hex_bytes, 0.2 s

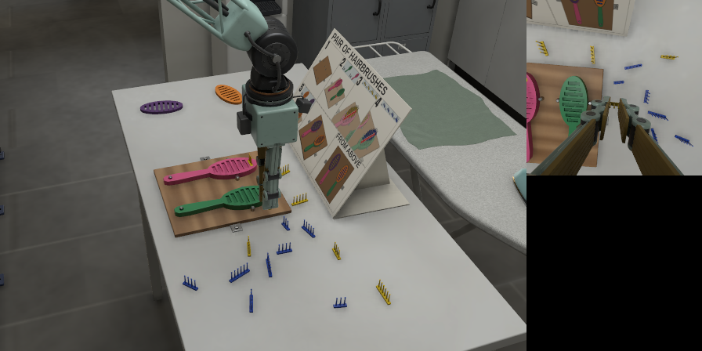R 20 805 1002, 1 100 -1, 27 -1 -96, 17. Base. Camera 1779, 1 60 80, 100 -1 0

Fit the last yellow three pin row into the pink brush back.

7385B18058078057D6FFF800800800
